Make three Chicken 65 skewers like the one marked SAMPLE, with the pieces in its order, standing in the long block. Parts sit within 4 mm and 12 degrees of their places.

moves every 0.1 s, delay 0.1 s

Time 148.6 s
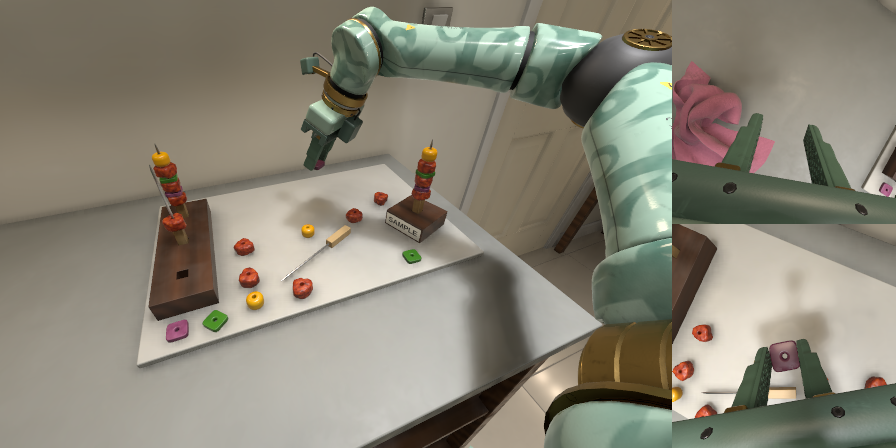C539 R486565375464591522553500585027e573520332 L361543275472591531574500567044e376534198 E463539

R460484475500513500500
R460484474500513501500
R460485475500514501500
R460485476500514500500
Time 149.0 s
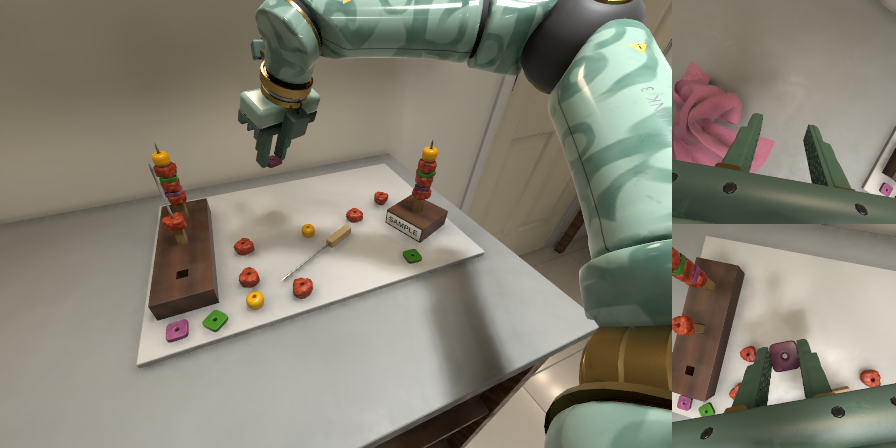C539 R468558364469591529569500572027e558511332 L361543275472591531574500567044e376534198 E463539

R460485476500513500500
R460485474500513501500
R460485474500514501500
R460486475500514500500
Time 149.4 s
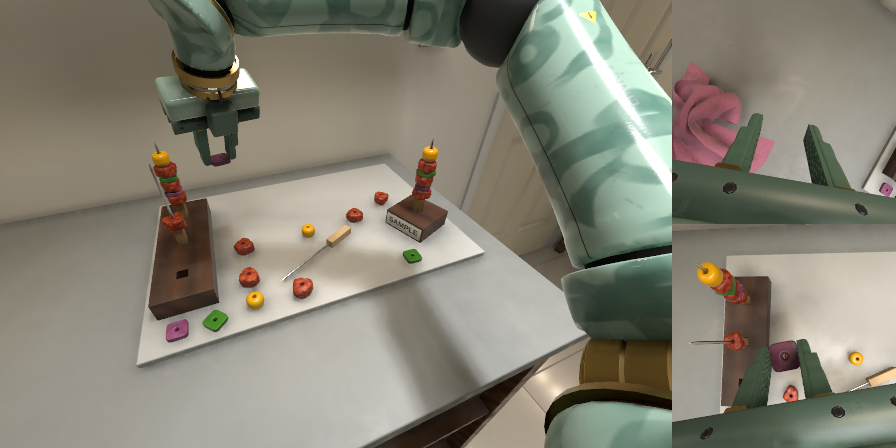C539 R450552353476591535583500556027e538504328 L361543275472591531574500567044e376534198 E463539

R463489477500512500500
R467492479500510501500
R476495484500508501500
R485499490500505500500
